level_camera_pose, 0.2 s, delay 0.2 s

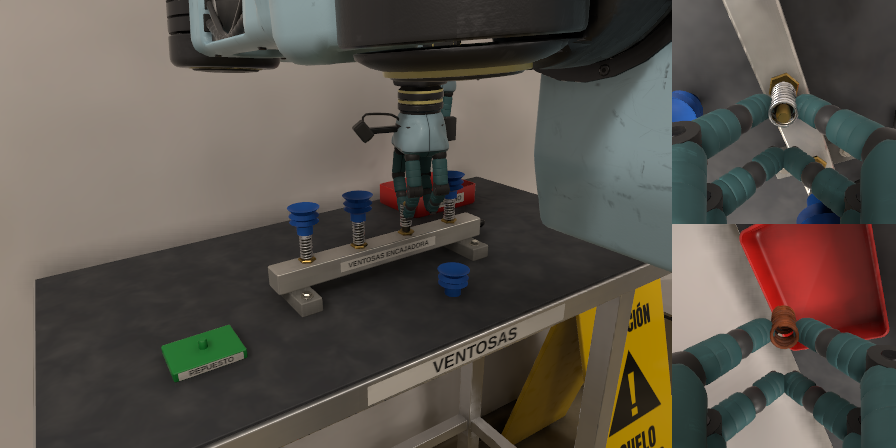R 155 182 949, -16 95 26, 13 28 -95, 10, tips 19 -13 130, 19 13 130, -19 6 127, -19 -6 127. L 106 243 683, -1 100 0, -15 0 99, 10, tips 19 13 130, 19 -14 130, -19 -6 128, -19 6 128. Base. Camera 333, -2 36 93, 100 5 0
R539545487484595526513528405010t500500500i500500500m500500500r500500500 L527561421499600500485500599010t500500500i500500500m500500500r500500500 B500500500

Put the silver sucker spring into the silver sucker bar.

R539545487484595526513528405000t500512495i500481491m500490495r500510495 L527563421499600500485500599000t500490496i500517493m500510495r500490495
